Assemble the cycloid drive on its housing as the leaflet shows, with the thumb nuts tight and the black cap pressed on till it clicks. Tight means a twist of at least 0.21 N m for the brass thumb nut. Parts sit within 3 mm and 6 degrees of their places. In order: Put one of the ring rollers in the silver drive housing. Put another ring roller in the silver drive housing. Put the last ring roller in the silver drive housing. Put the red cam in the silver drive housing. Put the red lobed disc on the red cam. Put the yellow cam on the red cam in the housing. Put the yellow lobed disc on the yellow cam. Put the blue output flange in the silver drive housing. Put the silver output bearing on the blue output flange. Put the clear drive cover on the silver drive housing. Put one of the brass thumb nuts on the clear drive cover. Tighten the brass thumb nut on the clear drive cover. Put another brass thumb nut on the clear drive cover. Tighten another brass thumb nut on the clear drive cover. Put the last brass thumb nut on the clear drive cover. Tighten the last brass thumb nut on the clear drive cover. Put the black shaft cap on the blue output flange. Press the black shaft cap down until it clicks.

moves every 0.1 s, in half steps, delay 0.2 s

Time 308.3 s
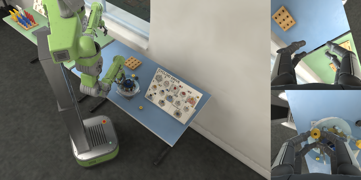C552 R476832536501600500570499571021t519481647i518518647m482506643r482494643e447769464 L428782633501600499404501471056t519536646i518464646m482464646r482536646e413743560

R506498511500404500500t500498500i500501500m500502500r500498500
R503500514502388501500t500498500i500501500m500502500r500498500
R501500515500386500500t500495499i500505499m500508501r500492501
R496500516500386500500m500511502r500488502
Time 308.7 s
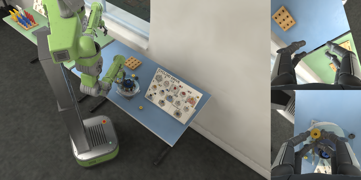C552 R477832539501600501523499597027t519478647i518520647m482508643r482492643e448767466 L428782633501600499404501471056t519536646i518464646m482464646r482536646e413743560

R492498516500386500500t500499500i500503500m500511503r500488503
R489500511500386500500m500508502r500491502
R486498508500386500500m500505501
R484498507502384501500m500503501r500497501
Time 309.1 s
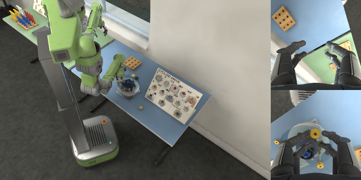C552 R475832544500600501444499583034t519475647i518525646m482519645r482481645e449766469 L428782633501600499404501471056t519536646i518464646m482464646r482536646e413743560

R483498506502384501500m500502501e497486503
R482500502500386500500
R482500497500386500500
R481500493500386500500
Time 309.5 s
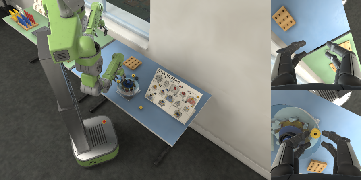C552 R470832545499600500401499512033t519476647i518524647m482523647r482477646e448763470 L428782633501600499404501471056t519536646i518464646m482464646r482536646e413743560

R483498489500386500500
R484500485500386500500
R485498483502384501500
R489498483502386501500
